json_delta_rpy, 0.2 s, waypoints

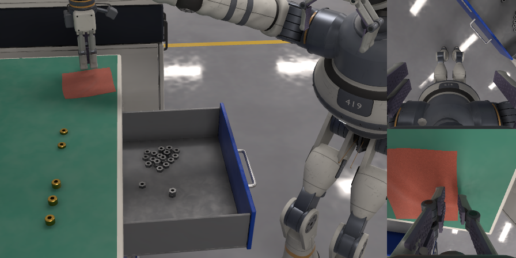R 408 -617 249, 3 2 -100, -59 -80 -3, 20. L 281 -12 458, 0 0 -100, 0 -100 0, 120. Camera 1182 328 902, -64 -49 -59, -62 79 2

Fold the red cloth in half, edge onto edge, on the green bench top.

{"right": {"position": {"x": 0.4, "y": -3.8, "z": 0.1}, "rotation": {"roll": -0.3, "pitch": -0.5, "yaw": 0.7}, "grip": 0.13}, "left": {"position": {"x": 0.1, "y": 0.1, "z": 0.0}, "rotation": {"roll": 0.1, "pitch": 0.0, "yaw": 0.0}}}
